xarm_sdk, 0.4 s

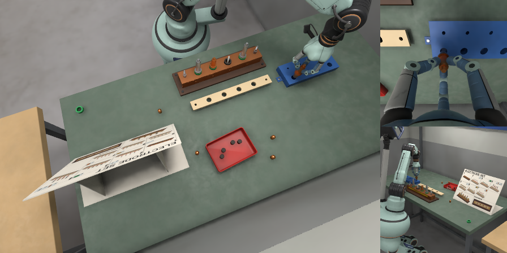R 352 424 99, 0 1 -100, 35 94 1, 14, tips 0 -15 146, 13 7 147, -13 7 146. Base. Camera 717 -91 760, -30 4 -95, 19 98 -2
arm.set_servo_cartesian([352.5, 424.3, 99.0, 179.7, -0.3, 159.5])
arm.set_gripper_position(84)
arm.move_thumb(0.0, -15.3, 146.3)
arm.move_index(13.4, 7.1, 146.8)
arm.move_middle(-12.7, 7.3, 146.2)
base.move(0.0, 0.0, 0.0)

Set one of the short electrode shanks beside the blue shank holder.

arm.set_servo_cartesian([352.4, 425.3, 97.3, 180.2, -2.4, 159.5])
arm.set_gripper_position(0)
arm.move_thumb(0.0, -3.7, 140.8)
arm.move_index(-2.2, -2.4, 138.2)
arm.move_middle(0.4, -0.3, 139.1)
base.move(0.1, 0.2, 0.0)
